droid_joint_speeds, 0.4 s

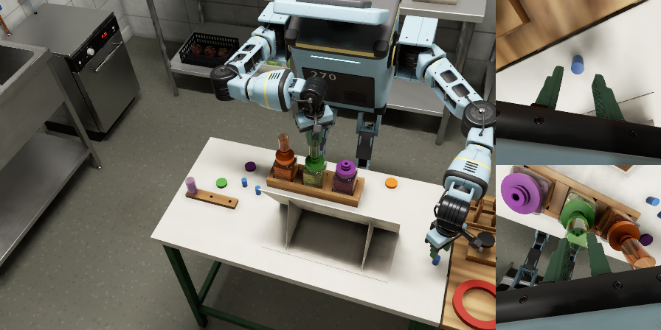R joints 115 14 -82 105 95 -98 55, 401 0 243, 0 0 -100, 59 -80 0, 23. L joints 104 47 -96 58 -89 78 -117, 595 453 75, 0 1 -100, 80 -60 -1, 39. Torso joints 449. Base. Camera 1487 336 1410, -59 -32 -74, -37 92 -11

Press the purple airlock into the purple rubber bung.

[0.01, 0.00, 0.01, -0.01, 0.02, -0.01, 0.00, 0.79, 0.00, 0.00, 0.00, 0.00, 0.00, 0.00, 0.00, 0.64, 0.000, 0.000, 0.000, 0.000]
